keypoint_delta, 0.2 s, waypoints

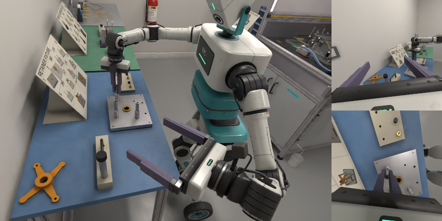R -185 608 861, 0 100 0, 99 0 -15, 15. L 7 365 330, -81 7 58, 58 -2 81, 128. Base. Camera 709, 7 64 76, 99 -11 0

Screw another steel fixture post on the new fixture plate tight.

R500500499516500500486500500 L500500500500500500501500499 B500500500
